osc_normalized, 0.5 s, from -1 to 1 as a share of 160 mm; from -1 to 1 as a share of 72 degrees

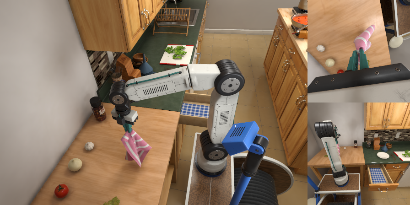R 649 87 1187, 0 1 -100, -98 17 0, 7. Camera 305 666 1924, 24 -71 -66, -96 -26 -8

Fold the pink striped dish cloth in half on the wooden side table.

[-0.238, -0.692, -0.015, -0.005, 0.001, 0.027, 0.86]
